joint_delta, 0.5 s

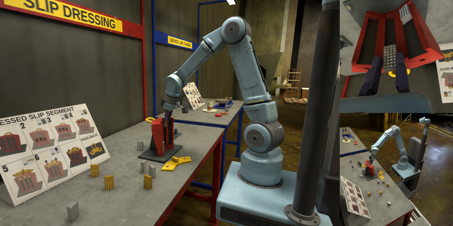R joints 27 15 19 120 -13 34 -14, 505 -76 190, 28 0 -96, 1 100 1, 25. Torso joints 479. Base. Camera 66 818 440, 41 -88 -22, -91 -42 0

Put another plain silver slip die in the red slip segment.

R524541508646608101572475 B500500500
